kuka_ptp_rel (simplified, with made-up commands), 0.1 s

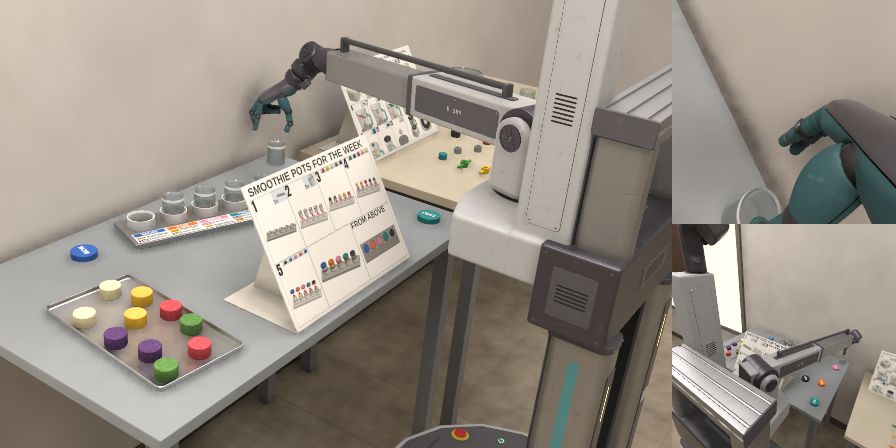R joints 17 87 309 31 -65 -58, 886 -153 115, -1 1 -100, 84 55 0, 73, tips 15 4 122, 24 91 123, 7 92 123, -9 31 79, -18 32 70. Torso joints 711. Base. Camera -559 1575 914, 51 -74 -44, -80 -59 6

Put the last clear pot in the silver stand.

PTP_REL {A1 0.26, A2 -1.22, A3 2.7, A4 0.35, A5 1.60, A6 -0.65}
